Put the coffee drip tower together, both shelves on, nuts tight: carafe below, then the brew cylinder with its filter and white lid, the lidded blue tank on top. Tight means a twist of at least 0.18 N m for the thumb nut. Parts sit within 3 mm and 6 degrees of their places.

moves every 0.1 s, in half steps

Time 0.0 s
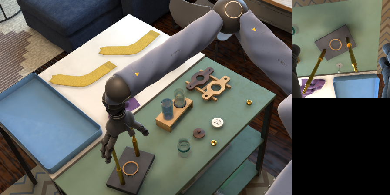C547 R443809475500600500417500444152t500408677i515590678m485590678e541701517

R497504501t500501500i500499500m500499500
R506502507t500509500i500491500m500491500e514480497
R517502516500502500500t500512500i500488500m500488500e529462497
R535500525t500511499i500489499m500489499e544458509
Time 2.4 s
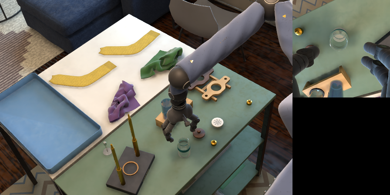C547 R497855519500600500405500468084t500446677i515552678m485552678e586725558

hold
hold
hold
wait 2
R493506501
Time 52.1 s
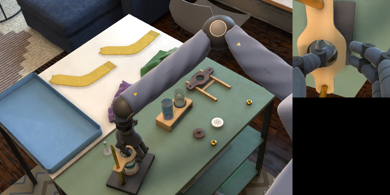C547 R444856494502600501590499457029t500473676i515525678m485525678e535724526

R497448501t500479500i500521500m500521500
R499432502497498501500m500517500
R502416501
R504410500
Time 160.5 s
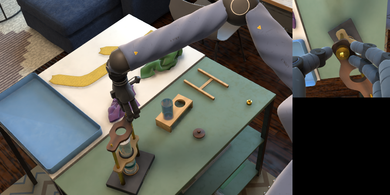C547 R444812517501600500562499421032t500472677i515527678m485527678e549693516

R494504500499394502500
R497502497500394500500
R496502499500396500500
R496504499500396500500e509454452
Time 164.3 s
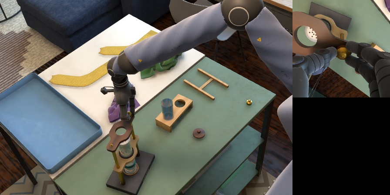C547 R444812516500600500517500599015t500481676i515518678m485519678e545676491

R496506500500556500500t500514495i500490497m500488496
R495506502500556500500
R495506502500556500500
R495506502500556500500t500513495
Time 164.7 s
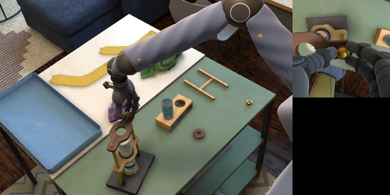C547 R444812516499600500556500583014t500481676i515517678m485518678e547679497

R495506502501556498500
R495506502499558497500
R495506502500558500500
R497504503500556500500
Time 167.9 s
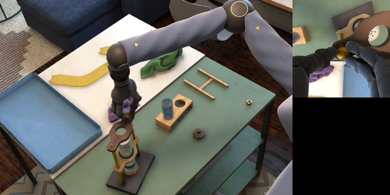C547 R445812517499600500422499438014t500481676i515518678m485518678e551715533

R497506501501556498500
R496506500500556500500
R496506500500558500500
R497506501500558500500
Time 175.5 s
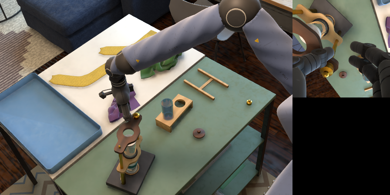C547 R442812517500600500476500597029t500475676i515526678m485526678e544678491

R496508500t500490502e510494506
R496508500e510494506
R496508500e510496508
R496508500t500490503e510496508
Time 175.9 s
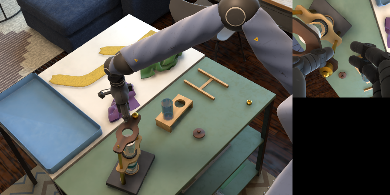C547 R441813518500600500476500597030t500474676i515526678m485526678e544680494

R494508500e510496508
R494508500t500490503e508498507
R494508500t500490502e508498507
R496508500e510498508
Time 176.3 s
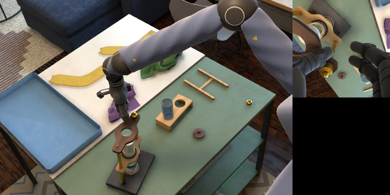C547 R439813518500600500476499597031t500472677i515526678m485526678e543682497

R494508500e508498507
R494508500e508498507
R496508500
hold
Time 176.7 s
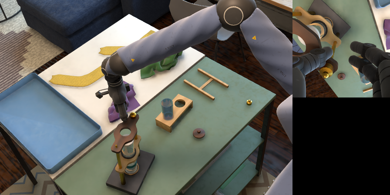C547 R438813519499600500476499597032t500472677i515526678m485526678e543684499

hold
R498506499
R496506500
R496508500
R496508500
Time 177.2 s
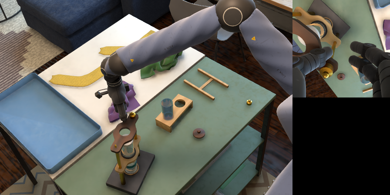C547 R438813519499600501476499597032t500472677i515526678m485526678e542685499

R496508500
R496508500t500492501
R496508500
R495508502
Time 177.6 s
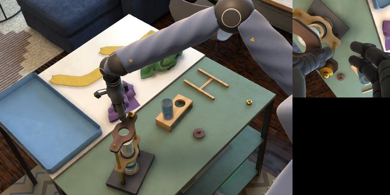C547 R436814519499600501476499597031t500472676i515526678m485526678e541685499

R495506502
R495506502
R495506502
R495506502
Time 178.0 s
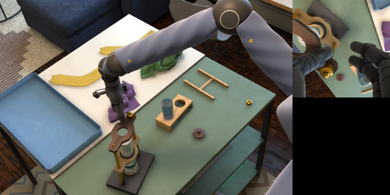C547 R435814520499600501476499597032t500472676i515526678m485526678e540686498

R496506500
R496506500
hold
R498504499
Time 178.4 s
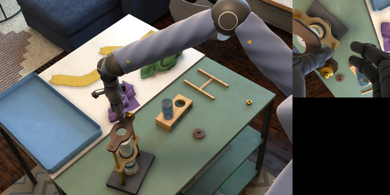C547 R434815521499600501476499597032t500472676i515526678m485526678e539687498

R497504501
R497506501
R497506501
R497504501t500493502
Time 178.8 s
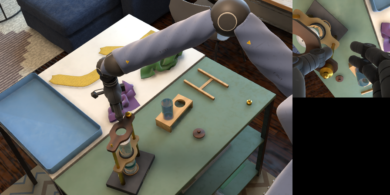C547 R433815521500600501476499597033t500471676i515526678m485526678e539688498

R496504500
R495504502t500495502
R495506502t500497501
R494506504
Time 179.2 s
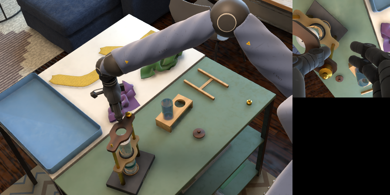C547 R433815521500600501476499597036t500467678i515526678m485526678e538688498

Rt500501500
R494504504t500503499
R492504503t500505499
R492504503t500504499
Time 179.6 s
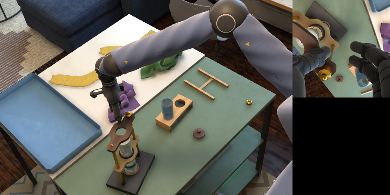C547 R432815521500600500477500597034t500469677i515526678m485526678e537689498

R493504501t500503499
R493504501
R495504502
hold
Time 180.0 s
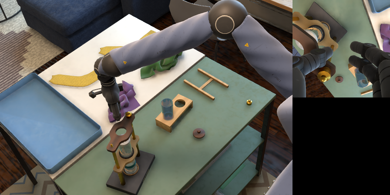C547 R431815521500600500477500597031t500472677i515526678m485526678e537690497

hold
R497496501t500495500i500505500m500505500
R497488501500502500500
R497480501498504499500
R497474503498504499500t500498500i500502500
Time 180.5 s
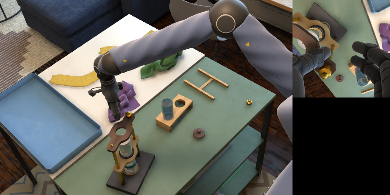C547 R431812521500600500478500598040t500468677i515530678m485531678e537688497

R497468503500504500500
R497466503500504500500
R498468499498510499500
R503474497498516499500
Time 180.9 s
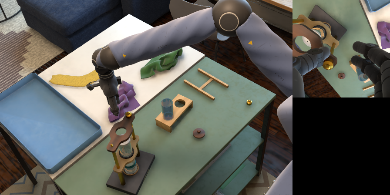C547 R431804521500600500483500598041t500467677i515531678m485531678e539685495

R510486497500520500500
R514496497500522500500e528482516
R517502494498522499500e530490527
R518504492499522497500e529490525
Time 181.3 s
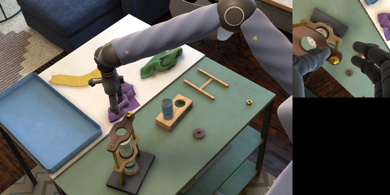C547 R435802520499600499498501600042t500467677i515531678m485531678e543684499

R517504494501524498500
R516504491501524498500
R518502492500524500500
R518502492500524500500
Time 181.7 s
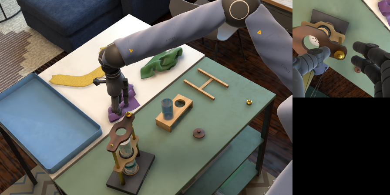C547 R439801518499600500516500599042t500467677i515531678m485531678e547684504

R518504492498524499500
R516506493498522499500
R513510494501518498500
R509514495501514498500
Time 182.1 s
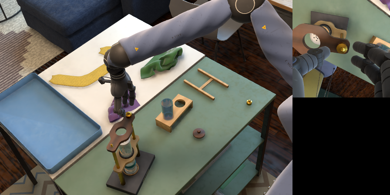C547 R443802516499600500532500595042t500467677i515531678m485531678e551683507

R503516497500508500500
R500516500
hold
R497506503
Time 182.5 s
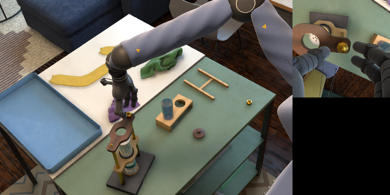C547 R444804516499600500536500593042t500467677i515531678m485531678e551684509

hold
hold
R496506500
R497510501
R498514499
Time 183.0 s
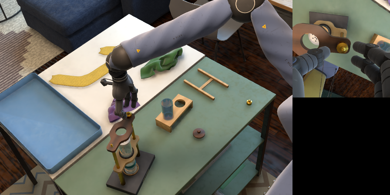C547 R444805516499600500536500593042t500467677i515531678m485531678e551685509

R498516499
R498516499
R498514499
R497514501
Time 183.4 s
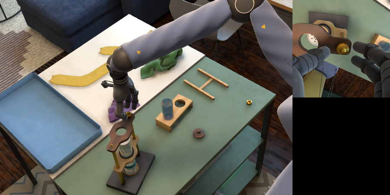C547 R445808515499600500536500593042t500467677i515531678m485531678e551686510

R496516500
R496516500
R496516500
R497514501
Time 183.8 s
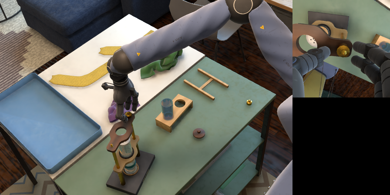C547 R444810515499600500536500593042t500467677i515531678m485531678e550687511

R497514501
R497512501
R497512501
R496510500
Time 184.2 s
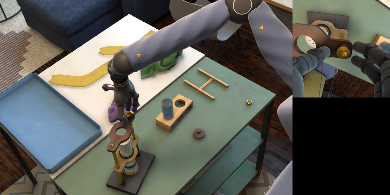C547 R445812515499600500536500593042t500467677i515531678m485531678e550688512

hold
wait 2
R497504503t500505500i500494500m500494500
hold
R497504503t500505500
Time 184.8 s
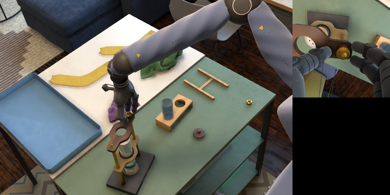C547 R444812515499600500536500593034t500470677i515527678m485527678e550688512

Rt500505500i500494500m500494500
Rt500505500i500494500m500494500
Rt500505500i500494500m500494500
Rt500505500i500494500m500494500
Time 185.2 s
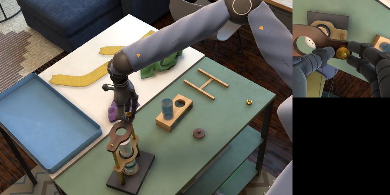C547 R444812515499600500536500593023t500476677i515521678m485522679e550688512

Rt500505500i500498500m500499500
Rt500505500i500500499
Rt500502499i500496499m500496499
Rt500507497i500491497m500491497
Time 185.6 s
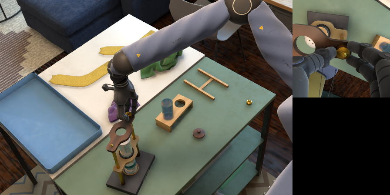C547 R444812516499600500536500593017t500480677i515519678m485520679e550688512

Rt500512495i500487496m500486495
Ri500490497m500488496
R496502500t500504499i500497499m500496499
Rt500499500i500503500m500502500
R497500501t500497500i500504500m500504500
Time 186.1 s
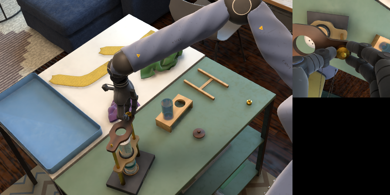C547 R444812515499600500536500593018t500479677i515519678m485520679e550688511

R497500501t500497500i500504500m500504500
Ri500502500
hold
Rm500499500
hold
Rt500503500i500496500m500496500
Rt500505500i500495500m500494500
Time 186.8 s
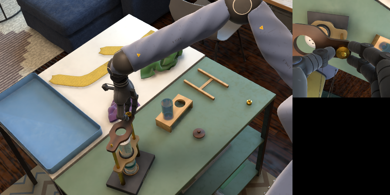C547 R444812515499600500536500593022t500477677i515521678m485522678e550688511

Rt500505500i500495500m500494500
Rt500501500i500499500m500499500
Rt500506497i500495497m500494497
Rt500514494i500489495m500489495
Rt500519492i500485494m500485494
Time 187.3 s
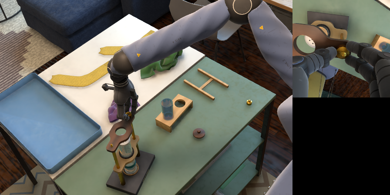C547 R444812516499600500536500593015t500480676i515518678m485518678e550688511

hold
Rt500518492
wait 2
R497502501498506499500
R497504503498520499500
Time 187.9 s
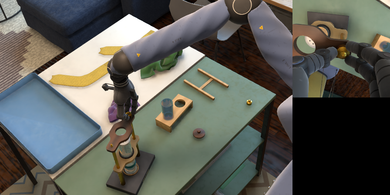C547 R444812515500600499539501592014t500481676i515518677m485518678e550688512

R495504502500530500500
R495504502500532500500
R495504502500532500500
R497506503500532500500
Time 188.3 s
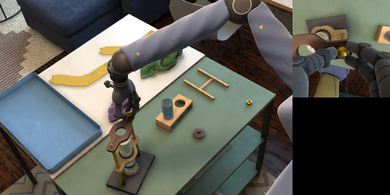C547 R444812516499600500560501580014t500481676i515517677m485518678e550691514

R497506503500532500500
R497506503500532500500
R497506503501532498500
R495506502499530497500
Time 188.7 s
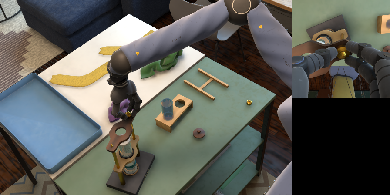C547 R444812516500600500577500564014t500481676i515517677m485518678e550693517

R495506502498530499500
R497506503500532500500
R497506503500532500500
R497506503500532500500
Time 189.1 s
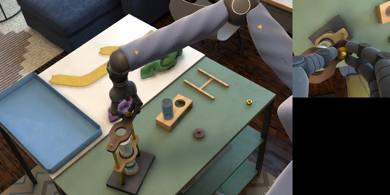C547 R444812516499600500590501544014t500481676i515517677m485518678e550696519

R497506503500532500500
R497504503500532500500
R497506503500532500500
R497506503500532500500
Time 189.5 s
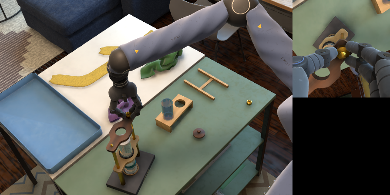C547 R444812516499600500598501521014t500481676i515517677m485518678e550698522

R497506503500532500500
R497506503500532500500
R497504503500530500500
R497504503500530500500
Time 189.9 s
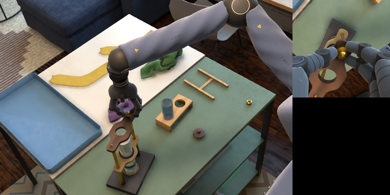C547 R444812516499600500600501497014t500481676i515517677m485518678e550701524

R497506503500532500500
R497506503498532499500
R497504503498532499500
R497506503500532500500
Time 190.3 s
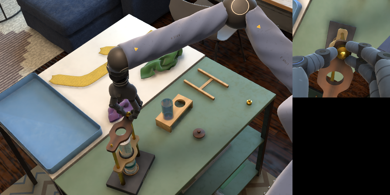C547 R444812516499600500596501473014t500481676i515517677m485518678e550704526

R497506501500532500500
R497504501501532498500
R497506503501530498500
R497506501500530500500
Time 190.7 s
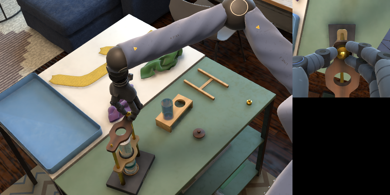C547 R444812516500600500587500452014t500481676i515517677m485518678e550706527

R497504501500532500500
R497506503500532500500
R497506501500532500500
R497504501500532500500
